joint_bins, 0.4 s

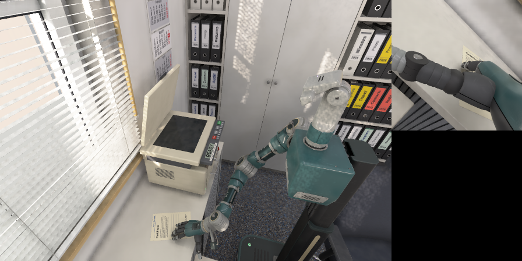R joints 36 1 -85 75 -13 -63 80, 481 192 -8, 20 4 -98, 95 23 20, 96, tips 123 4 34, 23 124 115, 4 133 118, -15 124 115, -35 118 91. Torso joints 755. Camera 308 664 1076, 22 -76 -61, -96 -28 0

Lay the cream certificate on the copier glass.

123 130 127 129 122 128 131 255 128 128 128 128 129 127 129 128 129 128 128 128 128 128 128 128
